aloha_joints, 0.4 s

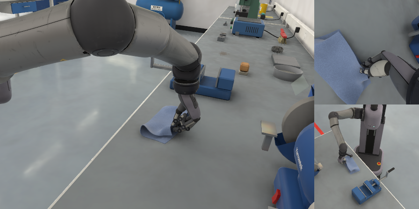R joints 122 42 43 91 108 66 -99, 515 -190 825, -36 36 -86, 61 -60 -51, 0, tips 12 35 105, 21 42 105, 5 44 108, -8 36 47. Torso joints 657. Camera 161 -702 1197, 44 78 -45, 89 -45 8
[2.128, 0.739, 0.748, 1.588, 1.878, 1.156, -1.726, 0.00, 0.012, 0.035, 0.105, 0.021, 0.042, 0.105, 0.005, 0.044, 0.108, -0.008, 0.036, 0.047, 0.657]

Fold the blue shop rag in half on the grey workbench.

[2.168, 0.699, 0.726, 1.670, 1.768, 1.142, -1.743, 0.00, 0.014, 0.049, 0.100, 0.018, 0.033, 0.102, 0.005, 0.033, 0.102, -0.008, 0.036, 0.047, 0.657]
